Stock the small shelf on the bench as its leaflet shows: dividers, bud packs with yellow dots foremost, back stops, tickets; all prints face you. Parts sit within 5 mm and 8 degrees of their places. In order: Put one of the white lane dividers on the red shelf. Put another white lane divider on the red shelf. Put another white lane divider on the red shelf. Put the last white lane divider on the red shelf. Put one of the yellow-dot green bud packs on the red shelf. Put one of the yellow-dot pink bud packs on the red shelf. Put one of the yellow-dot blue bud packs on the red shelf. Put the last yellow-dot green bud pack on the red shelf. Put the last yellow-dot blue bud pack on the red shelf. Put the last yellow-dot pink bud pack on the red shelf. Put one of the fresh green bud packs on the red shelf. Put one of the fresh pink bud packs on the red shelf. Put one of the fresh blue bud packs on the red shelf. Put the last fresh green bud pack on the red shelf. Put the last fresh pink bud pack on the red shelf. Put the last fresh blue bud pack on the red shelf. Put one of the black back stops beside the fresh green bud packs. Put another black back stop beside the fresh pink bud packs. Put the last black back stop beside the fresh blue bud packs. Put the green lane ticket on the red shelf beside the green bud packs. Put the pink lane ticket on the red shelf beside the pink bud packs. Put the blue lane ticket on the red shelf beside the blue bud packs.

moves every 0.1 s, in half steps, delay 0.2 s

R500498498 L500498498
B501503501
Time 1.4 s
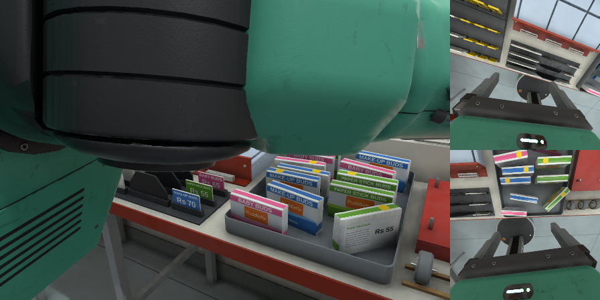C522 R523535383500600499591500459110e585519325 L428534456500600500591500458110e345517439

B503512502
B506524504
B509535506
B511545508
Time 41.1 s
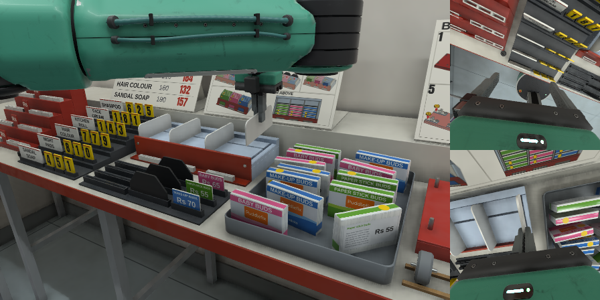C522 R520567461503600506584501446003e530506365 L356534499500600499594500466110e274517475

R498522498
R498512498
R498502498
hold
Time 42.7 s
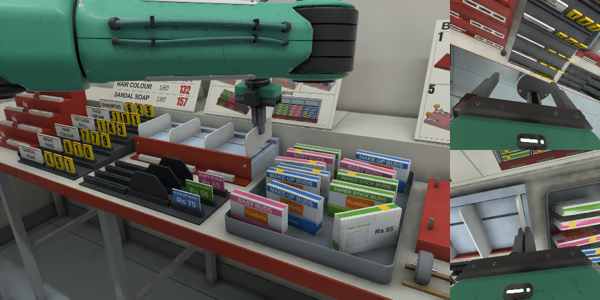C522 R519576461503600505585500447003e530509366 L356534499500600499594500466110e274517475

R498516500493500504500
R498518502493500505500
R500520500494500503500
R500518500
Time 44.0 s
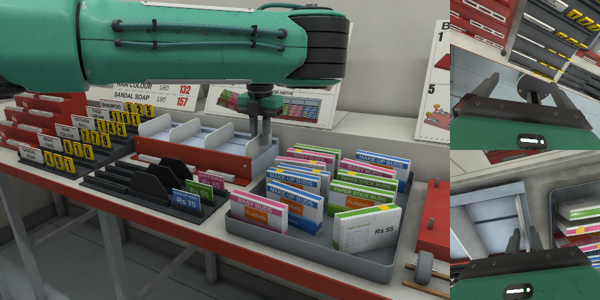C522 R520583461499600498585500447022e528512370 L356534499500600499594500466110e274517475

R500460498
R501454494500502500500
R513464481500512500500
R529480462500528500500
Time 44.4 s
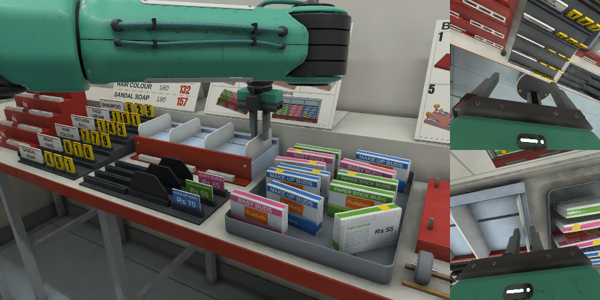C522 R520577461499600499585500447022e529510369 L356534499500600499594500466110e274517475

R548494442500544500500
R561498427500556500500e512492437
R568498419500562500500e510490429
R568498419502564500500e508490427
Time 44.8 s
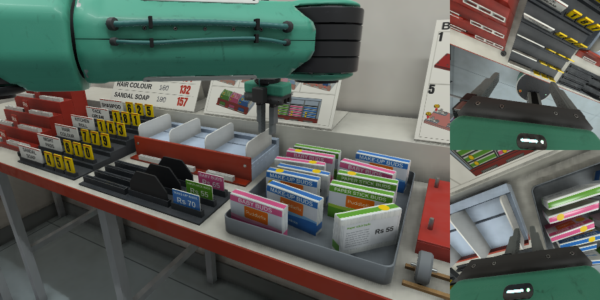C522 R527574453499600499570500428022e531508357 L356534499500600499594500466110e274516475

R568500419500564500500
R570498419500564500500
R570498419500564500500
R569498417500564500500
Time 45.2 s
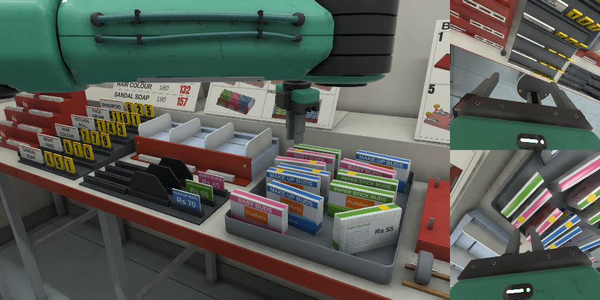C522 R542574436499600500529500404022e532506341 L356534499500600499594500466110e274517475

R567498417500564500500
R566498420500562500500
R563498425500558500500
R554496434500550500500
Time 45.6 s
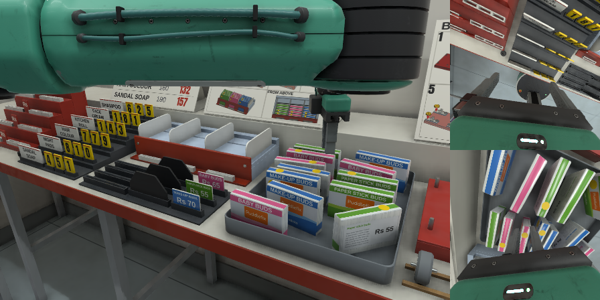C522 R557574419499600500482500402022e531505328 L356533498500600500594500466110e274517475

R541498449500538500500
R526498466500526500500
R513502481500514498500
R503512493500506498500
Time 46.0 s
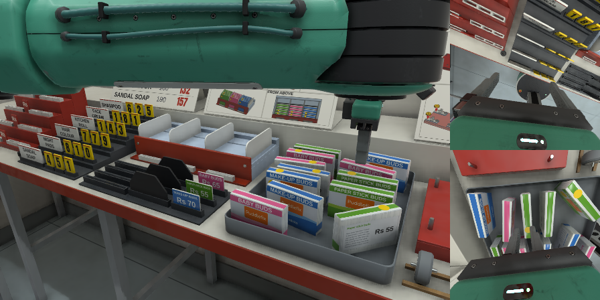C522 R568574406499600501451500413022e530504321 L356533498500600500594500466110e274517475

R498520498
R498524498
R498518498
hold
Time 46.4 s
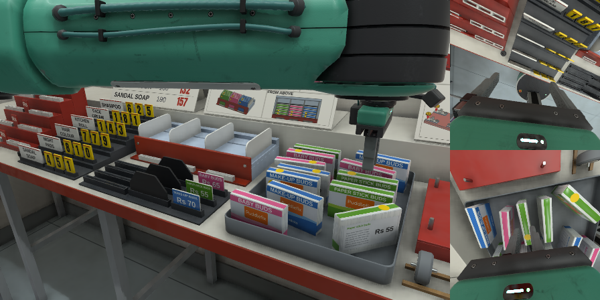C522 R570578405500600500447500415022e530504321 L356534499500600499594500466110e274517475

hold
hold
hold
hold
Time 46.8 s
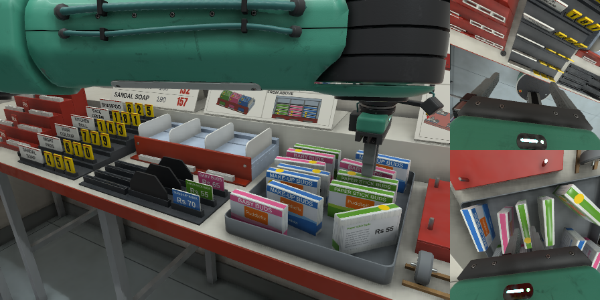C522 R570580405500600500447500415022e530505321 L356534499500600500594500466110e274517475

R498496500
hold
hold
hold
R498498498500500500516
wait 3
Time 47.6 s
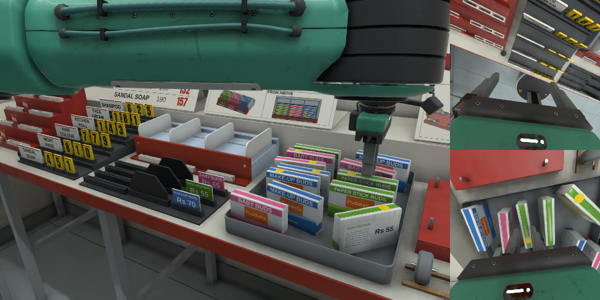C522 R570580405500600500447500415038e530505321 L356534499500600500594500466110e274517475

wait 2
R495500497
R493506495
R495516495
R497522496
R498524498
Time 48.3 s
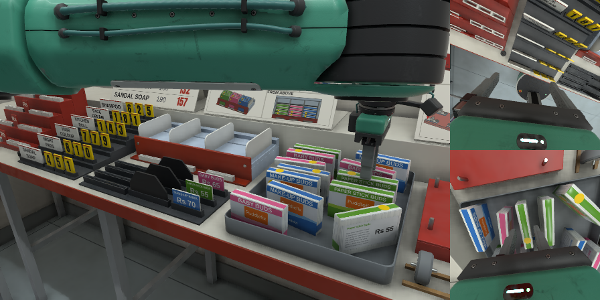C522 R569581404500600500447500415038e530505321 L356534499500600500594500466110e274517475

R498518500
R498508500
R498500498
hold
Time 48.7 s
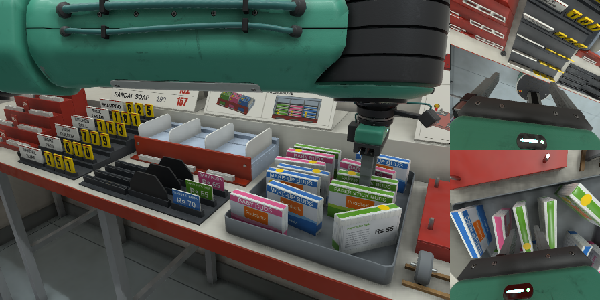C522 R569586404500600500447500415038e530506322 L356534499500600499594500466110e274517475

hold
R498498498500500498477
hold
hold
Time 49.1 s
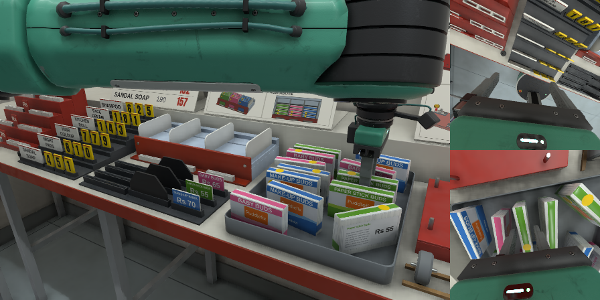C522 R569586404500600500447500415038e530505322 L356534499500600500594500466110e274517475

hold
R498494500
R498482498
R498464498500500500496
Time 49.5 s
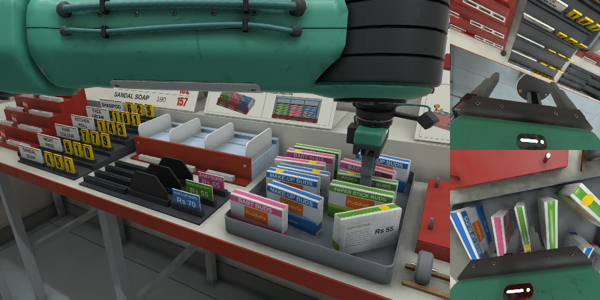C522 R569586404500600500447500415018e530505322 L356534499500600500594500466110e274517475

R498434498
R496410499
R490398502
R483400507
